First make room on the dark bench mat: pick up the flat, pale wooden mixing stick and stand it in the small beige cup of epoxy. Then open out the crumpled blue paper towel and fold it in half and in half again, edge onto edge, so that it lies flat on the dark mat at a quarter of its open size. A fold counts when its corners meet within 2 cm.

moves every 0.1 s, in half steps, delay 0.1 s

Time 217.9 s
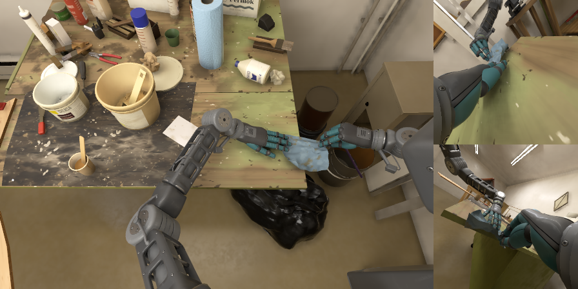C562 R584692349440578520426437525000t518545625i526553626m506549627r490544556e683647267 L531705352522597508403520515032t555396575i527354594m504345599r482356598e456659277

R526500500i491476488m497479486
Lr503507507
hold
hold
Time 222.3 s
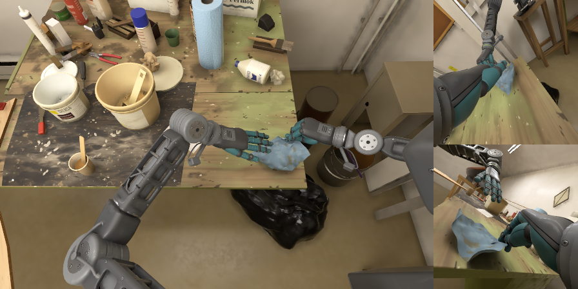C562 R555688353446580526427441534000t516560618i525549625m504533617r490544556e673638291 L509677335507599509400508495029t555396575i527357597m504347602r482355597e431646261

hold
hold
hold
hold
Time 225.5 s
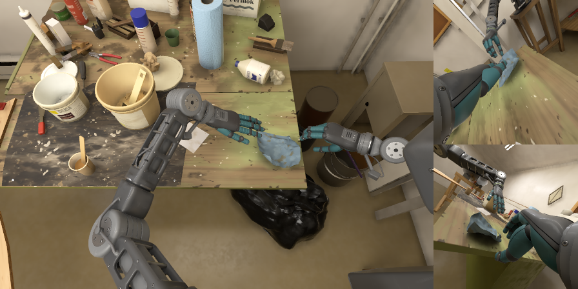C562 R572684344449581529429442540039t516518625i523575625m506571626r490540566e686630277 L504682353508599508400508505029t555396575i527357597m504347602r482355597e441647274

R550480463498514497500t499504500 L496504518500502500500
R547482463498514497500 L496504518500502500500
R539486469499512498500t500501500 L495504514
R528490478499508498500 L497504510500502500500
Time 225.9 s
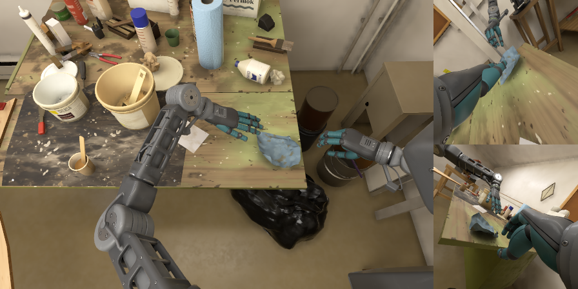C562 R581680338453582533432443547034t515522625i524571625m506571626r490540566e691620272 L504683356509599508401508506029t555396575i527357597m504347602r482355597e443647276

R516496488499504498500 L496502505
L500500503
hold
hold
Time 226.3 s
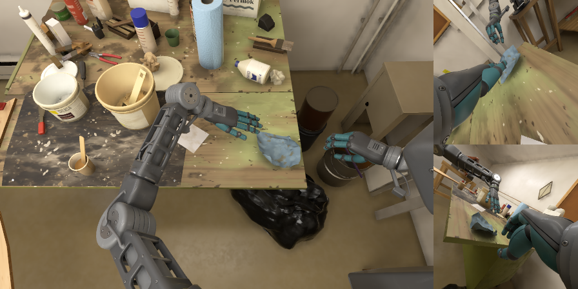C562 R584679336455583533433444549034t515522624i524571625m506571626r490540566e693617267 L503683357509599508401508507029t555396575i527357597m504347602r482355597e444647277

R500498503499496496500 L523502497500508500500
R499498506499492493500 L549506495500514500500
R500496510497490490500 L572512492500520500500
R501496512497488487500 L571520487500520500500
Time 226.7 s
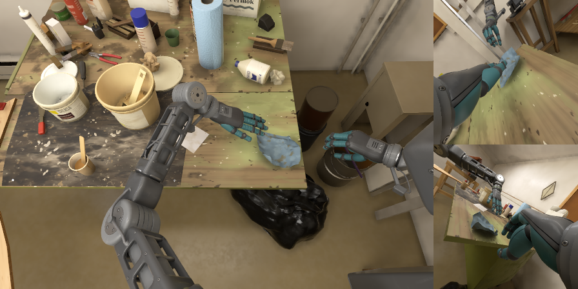C562 R584679337456584532430446547034t515522624i524571625m506571626r490540566e693616268 L509684357509599507401508513029t555396575i527357597m504347602r482355597e446648279

R496492511497486487500 L553534484e520512510
R499494511496486485500 L529548482500506500500
R500496510496486485500 L512554486
R503494513498486484500 L507550489
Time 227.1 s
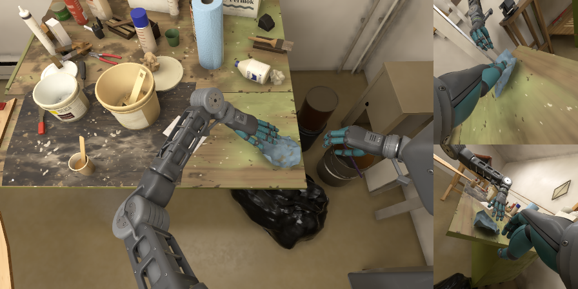C562 R583678339462589525421454541034t515522624i524571625m506571626r490540566e690608275 L519691353509599506403508521029t555396575i527357597m504347602r482355597e451650281

R501496512499486486500 L502544496
R500494513498486484500 L496540498
R497494510496486485500e478466524 L488534501
R500494513496486485500e483478521 L484530499500498500500
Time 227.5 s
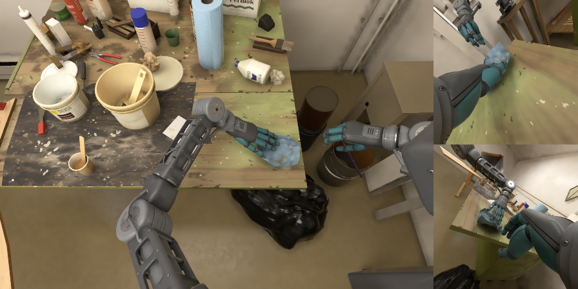C562 R584677341469593521413463533034t515522624i524571625m506571626r490540566e686598281 L519700352510599506403508521029t555396575i527357597m504347602r482355597e452654279

R501496512496488485500e485488517 L477518493500494500500
R499496511496486485500 L468512485501490502500
R495496509497486487500 L461510480500488503500m501504504r500502502
R497496510497486487500 L458508479500488503500m501505505
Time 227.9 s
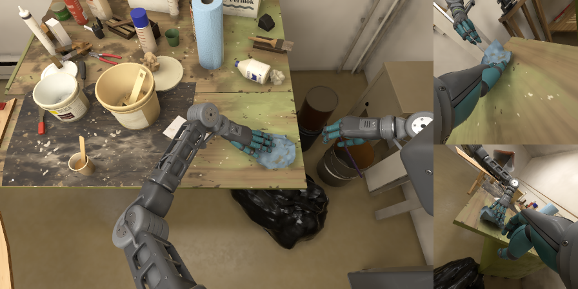C562 R584676343476596516407473526034t515522624i524571625m506571626r490540566e683594285 L514703351511599507402510517032t555396575i526355595m503343598r482354596e449655276

R497494510499486486500e480486520 L461510480500488503500i501502502m501505506r500502502
R499494511498486484500e483492521 L465514481501490504500m501506507
R497496510496486485500 L470524488i501503503m502507508
R500496510497488487500 L472536494499498506500i501504504m502508510
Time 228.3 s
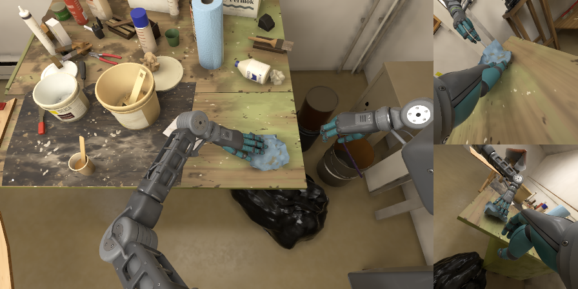C562 R584675345485598512403483517034t515522624i524571625m506571626r490540566e679592289 L508703348511599508401510509033t555396575i526354594m503343597r482356597e443655270

R499498508499488488500e485494514 L476542496i501504505m502510512
R496496505498490491500e489500511 L478542494i501507508m502512515r500502503
R496500501498494494500 L481538492i501509511m502511514r500502503
Li501511514r500504505
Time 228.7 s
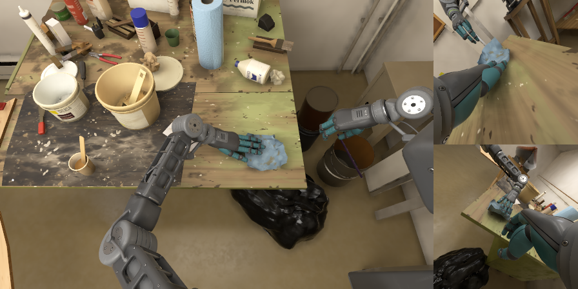C562 R585675347491599510401490510034t515522624i524571625m506571626r490540566e676591292 L506706349515598509402515509037t555396575i526350587m504338591r482351592e443656268

Li501512515m502514518r500505507
R499500496 Lt499499500i501513517m502516519r500506507
Lt501500500i502514517m502517520r500506508
L487530493m502518521r500507509
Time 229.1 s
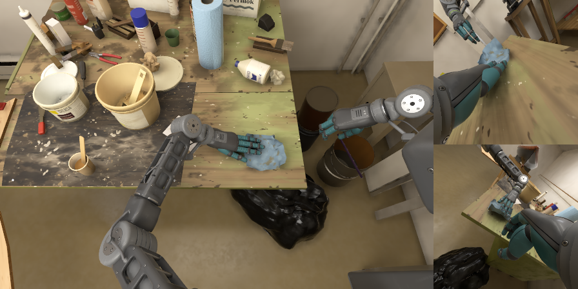C562 R585675347492599510401491509034t515522624i524571625m506571626r490540566e676591293 L506706349517598509402516509036t555396575i526350588m504339592r482351593e443657267

Li502513515m502519521r500508510
R498502494 Li502513515m502520522r499507508
Li502514516m501521522r499507508
Li502515516m501522523
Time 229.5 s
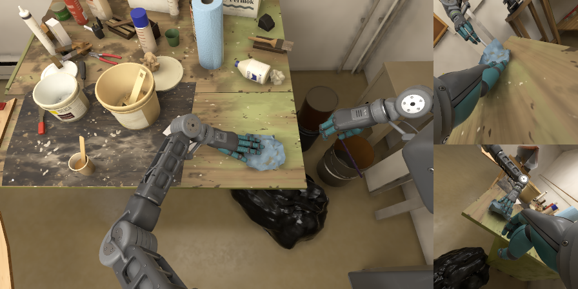C562 R585675346492599510401491509034t515522624i524571625m506571626r490540566e676591292 L506706349518598509402517509035t556396574i527352590m505340594r483353595e443657267

Li502516517m501523523
L485534491i501517517m501525524r499507507
Li501517517m501526524r499507507
Rt504502500i500505501m500501500 Li501518518m501527525r499508508
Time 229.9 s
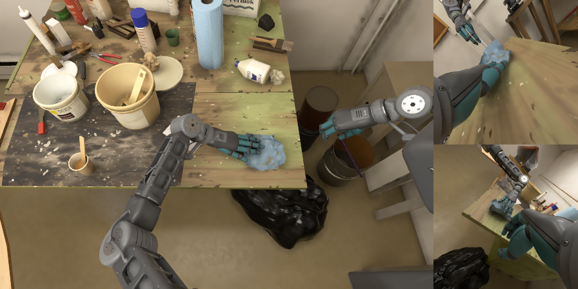C562 R585675346492599510401491509034t515522624i524571625m506571626r490540566e676591292 L506705349518598509402517510033t556396574i527353592m504342596r483355597e443657267

Rt529516497i501519500m500512503r500499507 Lm501527524r499508508
Rt548536485i503547491m500542501r498508533 Li501518517m501528525
Rt546554468i502557480m499562490r495549553 Li501519518m501529525
Rt519561457i501546477m498559480r492593532 Li501520518m501530525r500506506
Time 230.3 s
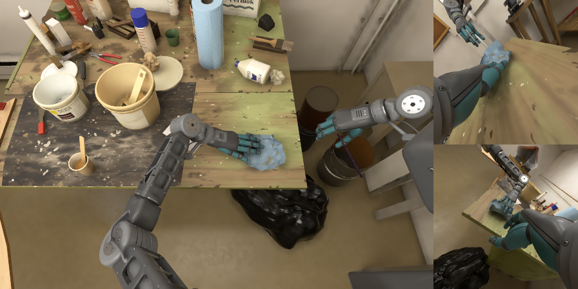C562 R585675347492599510401491509042t555545617i526605622m506599629r490541589e676591292 L506705349519598509402518510032t556396574i527355594m504344598r482356599e443657267

Rt493550462i500522484m498540477r492590500 Li501520518
Rt485528479i500508493r499552482 Lm501530525
Rt491508495i500506494m500508492 Li501520518
Rt494502500i500505494m500503496r501509492 Lr500504504
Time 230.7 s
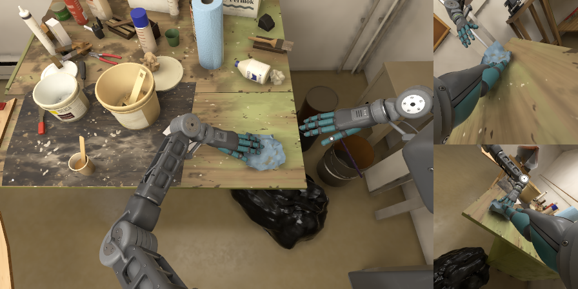C562 R585675347492599510401491509028t559603574i526639602m504651605r482637605e676591292 L507705349520598509402519510031t556396574i527356596m505345599r482358600e443657267

Rt497501500r500507493 Li500520517m501530524
Lr500503503
R487502487499506498500e498496501 Li500520517
R471504469499514496500e489482506 Lm501530524r500501502
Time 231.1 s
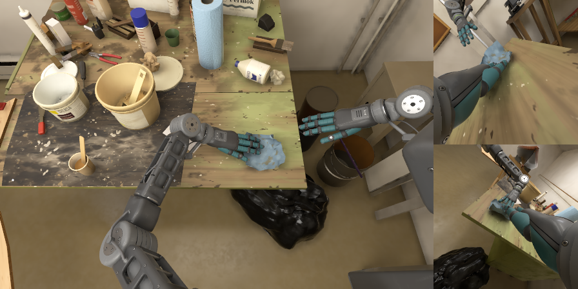C562 R585675347492599510401491510029t556604574i526643597m504653602r482645598e676591292 L507705349520598509402519510030t556396574i527356596m505345600r482358600e443657267

R457504458499520496500e477464510 Li500520517r500501501
R456506456499520496500e464446515 Lr500500501
R464504460498518497500e454438516 Lr501500500
R466504460498516497500e454446516 Lr501500499
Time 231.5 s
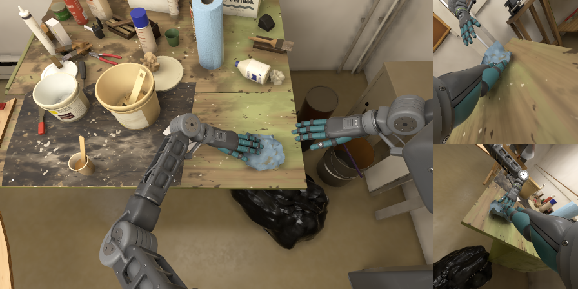C562 R578676340497599510403494522029t555604574i526643597m504653602r482645597e672585294 L506705349520598509402519510030t556396574i527356597m505345600r482357600e443657267

R465506459498516497500e465470514 Lr501501501
R456508450498520497500e491518517 Lm500530524r500499499
R449506448498524497500e509560521 Li499520517r500499498
R448506449499526496500e508580527 Lr500498497
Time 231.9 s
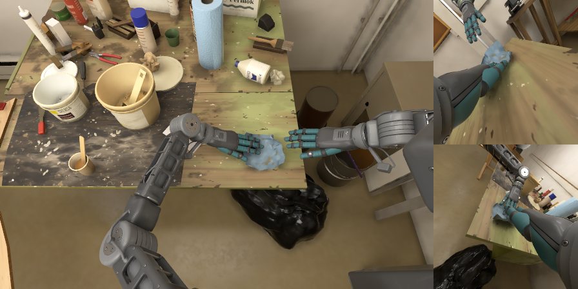C562 R570677331500600509406497534029t555604574i526643597m504653602r482645597e665579298 L506705349520598509402519510030t556396574i527356597m505345600r482357600e443657267

R454516454499524496500e493576531 Lr500497495
R461528460499520498500 Lr500497495
R475544474 Lr501497494
R489554486500504500500 Lr500497495
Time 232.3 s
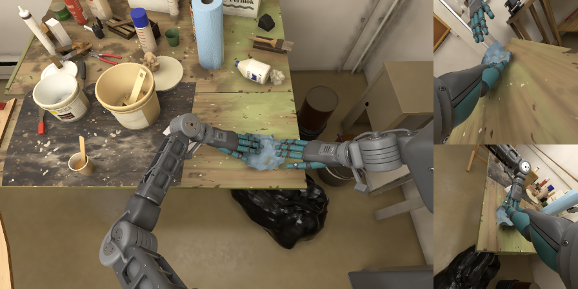C562 R562680323504600507412500548029t555604574i526643597m504653602r482645597e665593303 L506705349520598509402519510030t556396574i527356597m504345600r482356599e443657267

R498558494 Lr500498497
R499556493 Lr500500501
R502550493 Li500521517
R505544494 Lr500502502
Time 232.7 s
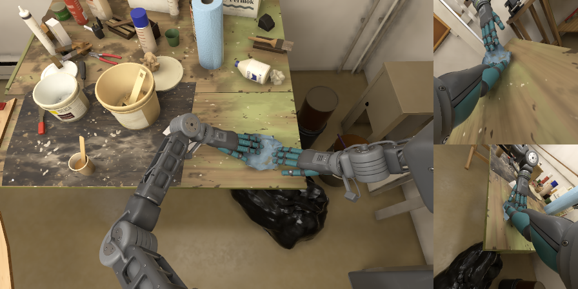C562 R562691323504600508413500549029t555604574i526643597m504653602r482645597e662602307 L506705349520598509402519510030t556396574i527356597m504345600r482354596e443657267

R508542494e503524500
R510542490e506526498
R513544487e508528494 Le500498503
R516546485e511534491
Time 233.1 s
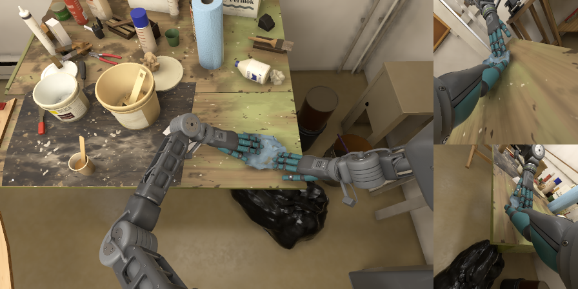C562 R564699322504600508413500549030t555604574i526643597m504654601r482645597e663607307 L506705349520598509402519510030t556396574i527357597m505345600r483355597e443656267

R516544485e508526494
R513542485m501494508 Li500520517
R512536486i501495507m501491512r500497503 Lm500530524
Ri501493510m502488515r501495506
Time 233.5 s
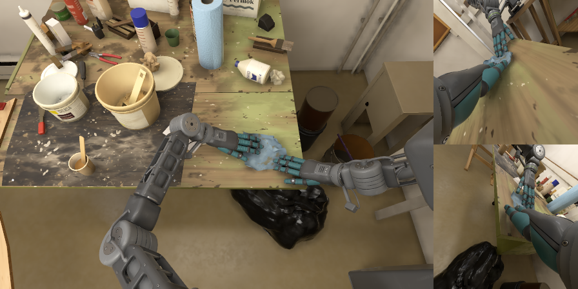C562 R566704321499599511412494548037t555604574i526650588m503662590r482649592e667614303 L506705349520598509402519510030t556396574i527357597m505345600r483355597e443656267

Ri501491513m502486517
Ri502491511m502484519r501493509 Li499521518m499531524
Ri502488514m502483520r501492509
Ri502488514m503482521r501492509
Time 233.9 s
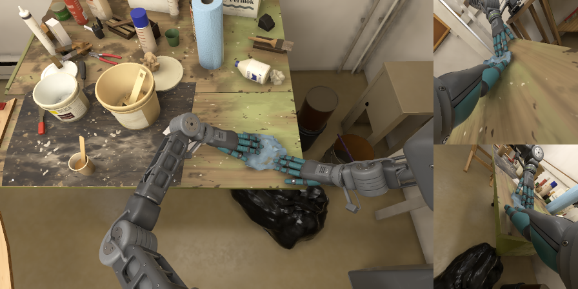C562 R565704321498599512412492548035t555604574i526648591m503660593r482648594e668614303 L506705349520598509402519510030t556396574i527356596m505345600r483355597e443656267

Ri502488513m503480521 L486538488
Ri502488513m503480521r501494507 L490530487
Ri502487513m502479521 L496520488
Ri502489510m502479521 L501510489
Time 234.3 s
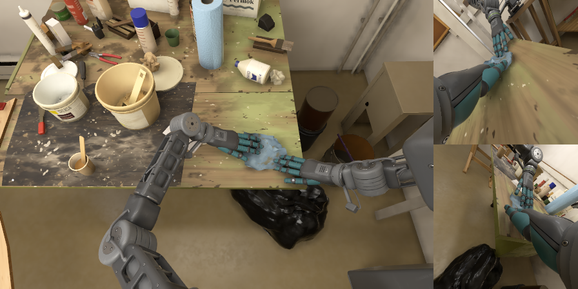C562 R565703321497599513412491548032t555604574i527645595m504657597r483644598e668615302 L507704349519598509402518510028t556396574i527358599m504347602r483355597e443656267

Ri501486513m502478521 L506502488i499518515m499528521
Ri502489509m502477521r500496504 L507494489i498517513
Rm502476522 L505492491498494517500m499521515
Ri501489509m503475522 L502488493498490514500i499509506m500516511
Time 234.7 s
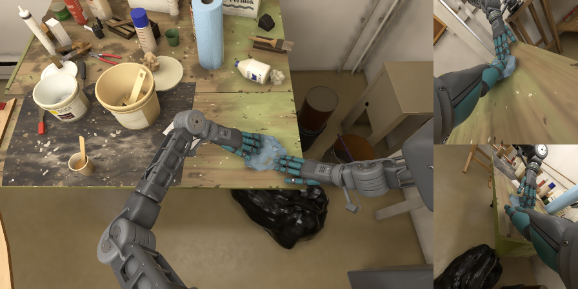C562 R565703321497599513413491548032t555604574i528644595m504657597r482644598e668615302 L509700348515599508401514510017t556396574i526369609m504358613r483355597e442655268

Ri500493507m503474523 L496486495498486514500i499505503
Rm503473524 L493482498498482514500i499499499m499510506
Ri500494507m504472524 L497484500499480516500i500492494m498504503
Rm504471525r501496504 L503488500499480518500i501487489m498499500
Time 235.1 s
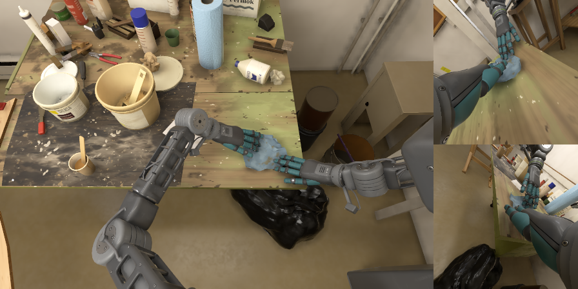C562 R565703321497599513413491548031t555604574i528643595m503657597r482644598e668615302 L508696348507599509400507500010t556396575i525374612m505367619r483355597e441653268

Ri499493508m504470525 L506494498498486514500i501488490m499493496
Ri499492509m504469525r501497503 L505498496i501491492m499491493
Rm504469526 L504502495500498503500i501493494m500487489
Ri498491510m504468526 Lm501488490
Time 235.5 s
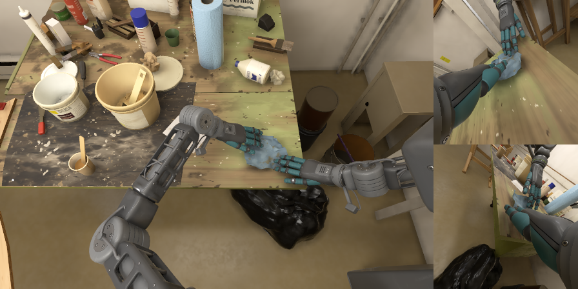C562 R565703321497599513413491548031t555604574i528643596m503656598r482643599e668615302 L508694349499600508400500492021t556396575i527359600m503360614r483355597e440652269

Ri498489511r500499502 Lm501490491
Ri498490510m505468526r500499501 Li500500499m501494494
Li500499499m500497496
Rr501500500 L502504493i500500499
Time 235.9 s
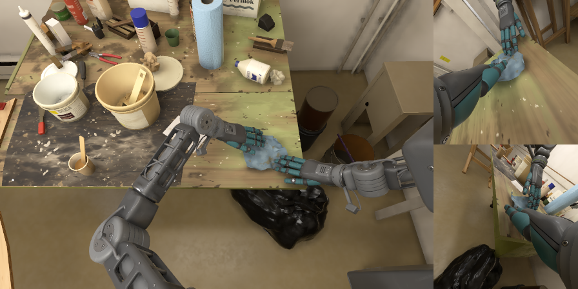C562 R565703321496599513413490548031t555604574i527643597m503656599r482643600e669615302 L508694349498600509400499492029t556396574i527357597m504348604r483355597e440652269

L505504491m500498497e494496499
Rr501500500
Ri498491510r500500499 Lm500497497
Rm506469525r500501499 L502504493
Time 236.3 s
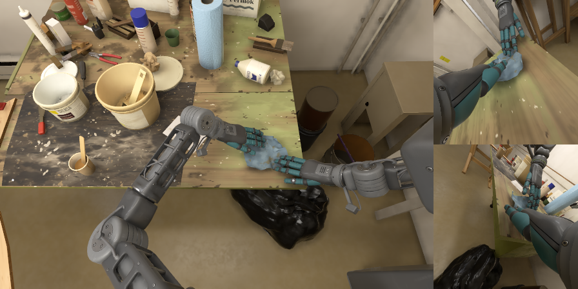C562 R565703321496599513413490548031t555604574i527643597m503656599r483643599e669615302 L508694348498600509400499492028t556396574i527357596m504348605r483355597e439651269

hold
Ri498491509r499501499 Lm500498498
Ri498492508 Lm500500499
L505504496m500499499
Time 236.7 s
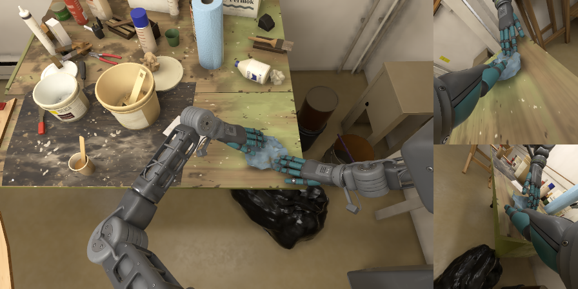C562 R565703321496599513413490548031t555604574i527643597m503656599r482644598e669615302 L508695348498600509400499492030t556396574i527357596m504345601r483355597e439651269

Ri497492508m507468525 L510510497
L514514499m500498498
L516520501m500499498
L516520501
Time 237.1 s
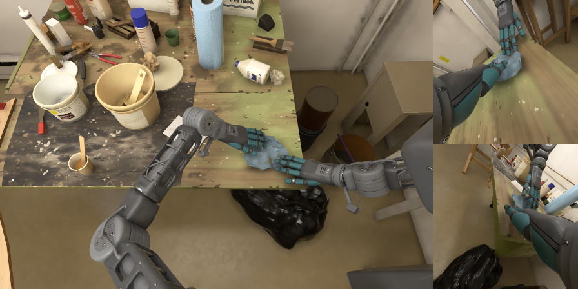C562 R565703321496599513413490548031t555604574i527643597m503656599r482645598e669615302 L510696348498600509400499492030t556396574i527357596m504345601r483355597e440652269

L514518502m500501501
Ri497492507 L515514503
L518510504m500502503
Rm508469525 L521506504m499503503
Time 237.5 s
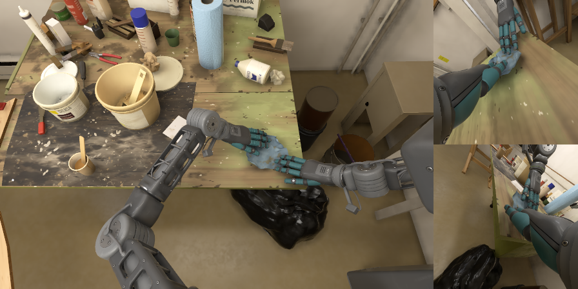C562 R565703321496599514413490548031t555604574i527643597m503656599r482645598e669615302 L512699350499600509400499492030t556396574i527357596m505345600r483355597e442653271

Ri498491508 L521502504
Ri498492508 L519504505
L518504504
Rm508468525 L520504502m497501502
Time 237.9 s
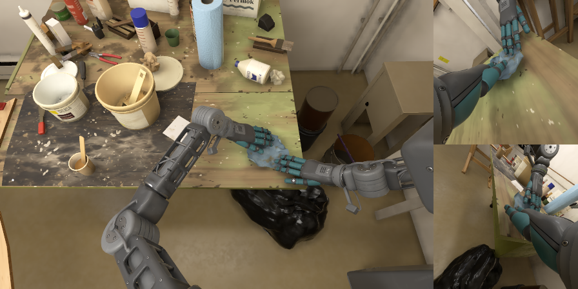C562 R565703321496599514413490548030t555604574i527643597m504656599r482645598e669615302 L516699351499600509400500493029t556396574i527357596m505347602r483355597e445654273

L521504504
L521504504
L519504505
L521504504
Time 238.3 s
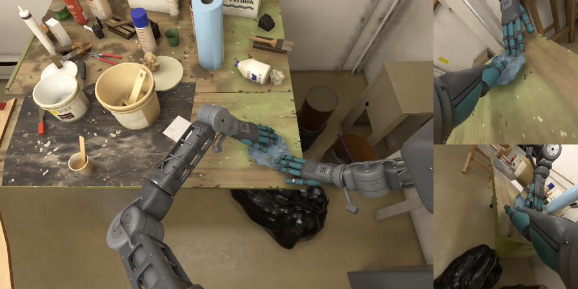C562 R565703321496599514413490548030t555604574i527643597m504656599r482645597e669615302 L519699353499600509400500493030t556396574i527357596m507346601r483355597e447654275

L521504507m495503502
L521504507
L521504507m494502501
L522504506m494502502
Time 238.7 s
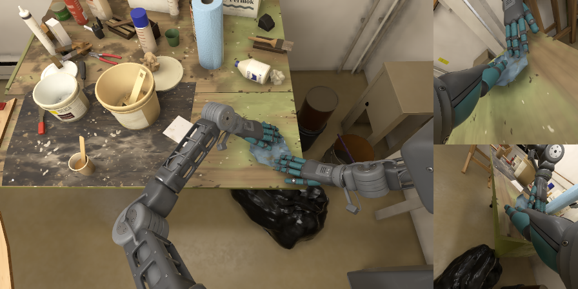C562 R565703321496599514413490548030t555604574i527643597m504656599r482645597e669615302 L523699354500600509400500493029t556396574i527357596m507348602r483355597e450654277

L521504507m492503503
L521504507
Rm509468525 L516504505m492500500
L514506505m491500500
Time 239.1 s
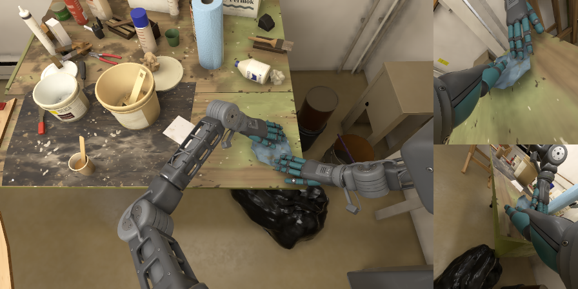C562 R565703321496599514413490548030t555604574i527643597m504656599r482645597e669615301 L527699356500600509400501494028t556396574i527357596m503349604r483355597e453655279

Lm496501501
Ri497493509 Lm499501501
hold
hold
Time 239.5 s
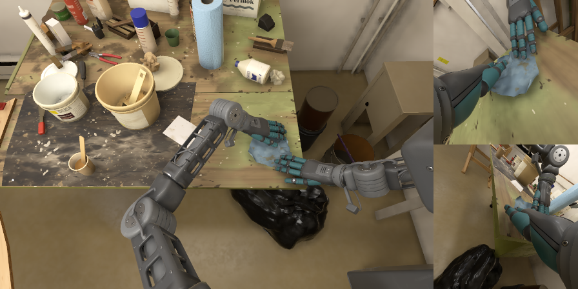C562 R565703321496599514413490548031t555604574i527643597m505656599r482645597e669615302 L528699357499600509400500493028t556396574i527357596m499348603r483355597e454655280

Lm501500501
Ri497493507
Lm502500500
L501504494m503499500
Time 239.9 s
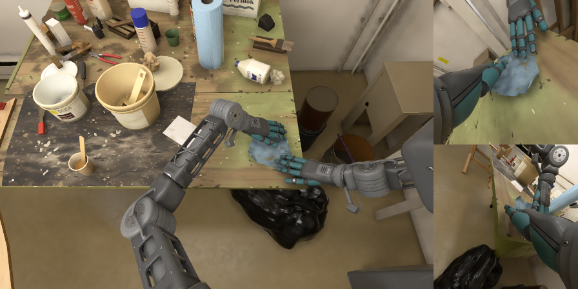C562 R565703321496599513413490548030t555604574i527643598m505655599r482645597e669615301 L527699357499600509400499492029t556396574i527357596m499347603r483355597e454655280

Ri497494506m508469524
Lm504500500
Ri497494505 Lm504501501
Ri497495505m507469524 Lm504501501
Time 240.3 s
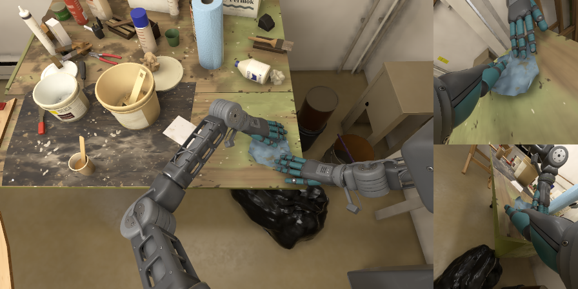C562 R565703321495599513413490548030t555604574i527642599m505655600r482645597e669615301 L527699357499600509400499492030t556396574i527357596m502346601r483355597e454655280

Ri497495504 Lm503500501
Ri497495504 L504498495
Ri498496503 L506492495m502500500
Ri498497502 L509482498m501501501
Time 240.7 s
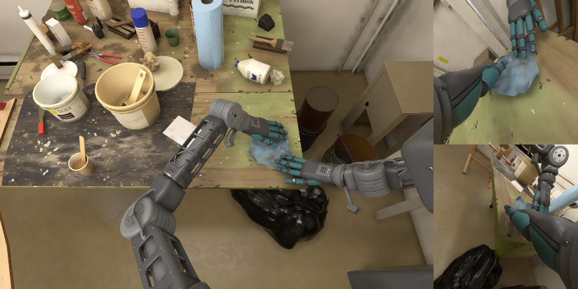C562 R565703321495599513413490548030t555604574i526642599m504655600r482645597e669615301 L528698357499600509400499492029t556396574i527357596m506346602r483355597e454654280

Ri498498501 L510472500m499500500
Ri498499500 L506464501500502500500m498500500
Ri498499499 L497458500
Ri498500498 L490454503500504500500
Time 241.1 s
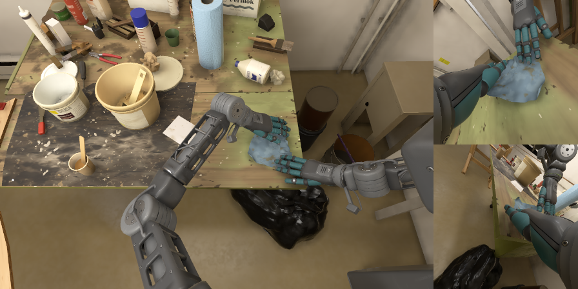C562 R565703321496599513413490548030t555604574i527643598m504655599r482645597e669615301 L529693357499600509400499493029t556396574i527357596m505346602r483355597e454653282

Ri498500498 L484454502499504498500
Ri499499499m507469525 L474458502499506498500
Ri499498501 L458466498498508501500
Ri500499500 L437474494498512501500
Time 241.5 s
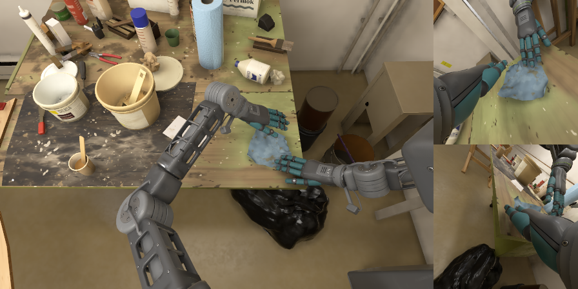C562 R566703321496599514413490548032t555604574i525644594m505657597r482645597e669615301 L525684359499600509400500496029t556396574i527357596m505346602r482355597e453649283

Ri500499501m506469526 L420480492500512500500e462480484
L409484490500514500500e460478481
Ri500498504 L407486489500514500500e462480481
Ri501499503m505467527 L421488490497512500500
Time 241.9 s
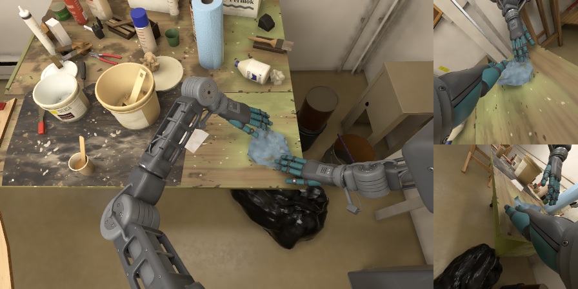C562 R566703321496599513413490548032t555604574i525644594m505657597r482645597e669615301 L509679358500600509400499506029t556396574i527357596m505346602r482355597e446645280

Ri501498504 L441492493497510500500
L466496496
Ri501497504 L486500495
hold
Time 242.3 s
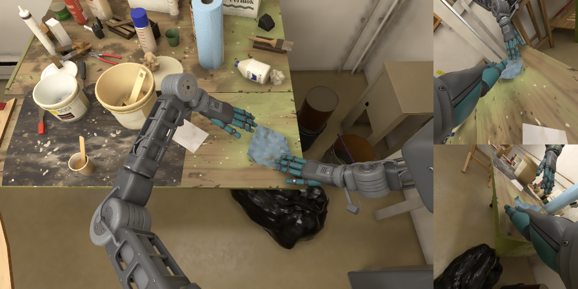C562 R566703321496599513413490548032t555604574i526645595m505657597r482645597e669615301 L498677357501600509401500511029t556396574i527357596m505346602r482355597e442643278

Ri501497504
Rm504467527
R504528489i501496505 L505502496
R501520492 L511506494500502500500
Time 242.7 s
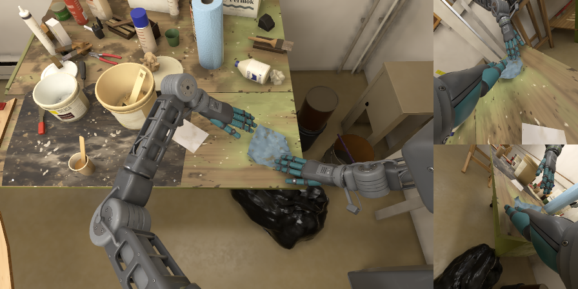C562 R566703321496599513413490548032t555604574i527645595m505657597r482645597e669615301 L498677357501600508401500511029t556396574i527357596m505346602r482355597e442643278

R498512494i501496505 L520510490500504497500
R496502495 L529514488499504496500
R502500496489498483500 L533514487499504496500
R515504496491496485500i500500499m503472521 L534516489499506496500
